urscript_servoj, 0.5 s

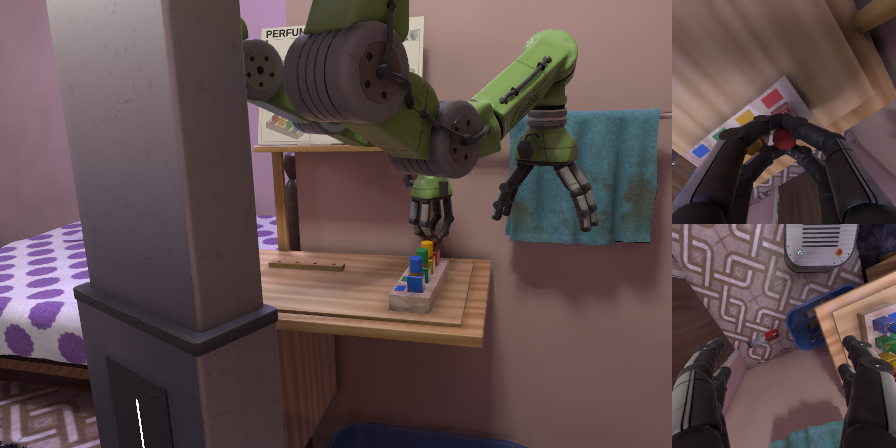R joints 6 -25 75 65 120 148 23, 459 -236 238, 2 0 -100, -1 100 0, 126, tips 18 -74 147, 18 74 147, -18 74 147, -18 -74 147. L joints -11 37 17 32 148 103 -38, 630 91 113, 0 0 -100, 96 -28 0, 0, tips 19 2 146, 18 -5 146, -18 -2 145, -18 6 146. Torso joints 826. Base. Camera -461 -593 472, 72 65 -24, 66 -75 -4
servoj([0.1009, -0.4394, 1.3014, 1.1331, 2.0869, 2.5915, 0.4008]) # right
rq_move(0) # right
set_thumb([0.018, -0.074, 0.147]) # right
set_index([0.018, 0.074, 0.147]) # right
set_middle([-0.018, 0.074, 0.147]) # right
set_ring([-0.018, -0.074, 0.147]) # right
servoj([-0.1893, 0.6404, 0.2894, 0.5647, 2.5797, 1.8059, -0.6561]) # left
rq_move(255) # left
set_thumb([0.019, 0.002, 0.146]) # left
set_index([0.018, -0.005, 0.146]) # left
set_middle([-0.018, -0.002, 0.145]) # left
set_ring([-0.018, 0.006, 0.146]) # left
set_torso([0.826])
set_base([0.000, 0.000, 0.0000])

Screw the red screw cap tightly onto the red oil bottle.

servoj([-0.1920, 0.6237, 0.3690, 0.4688, 2.5990, 1.7582, -1.7483]) # left
rq_move(254) # left
set_thumb([0.018, -0.005, 0.143]) # left
set_index([0.018, 0.006, 0.141]) # left
set_middle([-0.018, 0.009, 0.141]) # left
set_ring([-0.018, -0.006, 0.141]) # left
set_base([0.000, 0.000, -0.0003])
